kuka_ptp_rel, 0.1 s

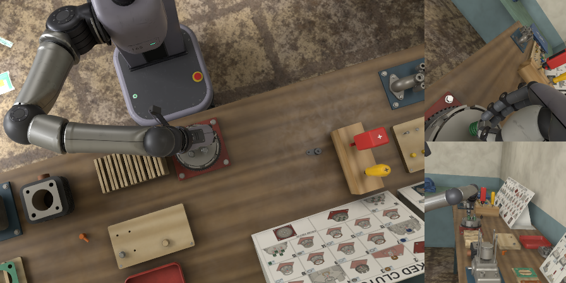R joints 116 33 78 105 -57 -53 -21, 418 73 116, 0 -2 -100, 6 100 -2, 6, tips 13 30 104, 20 47 105, 6 50 106, -8 34 49. Torso joints 620. Base. Camera 548 61 1122, -11 3 -99, 31 95 0

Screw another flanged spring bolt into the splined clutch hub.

PTP_REL {A1 6.06, A2 -2.15, A3 -4.94, A4 2.85, A5 -5.65, A6 2.88, A7 16.50}
GRIP(0.0)
